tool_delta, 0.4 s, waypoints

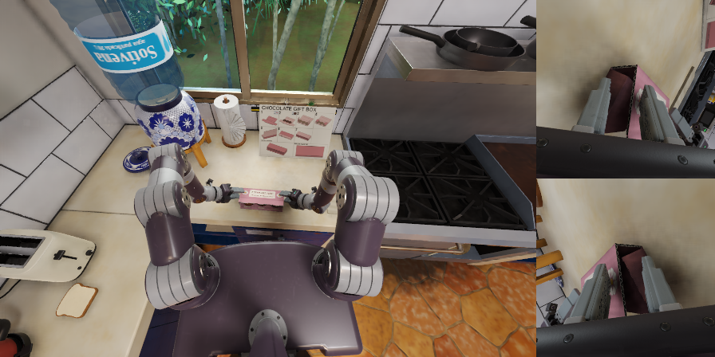R 85 819 429, -59 64 49, 53 76 -36, 38. L -150 818 449, 67 64 38, 58 -77 27, 36. Base. Camera 864, 0 83 55, 100 0 0

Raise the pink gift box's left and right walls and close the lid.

R494499499499502465493 L493502502501502534497 B500500500
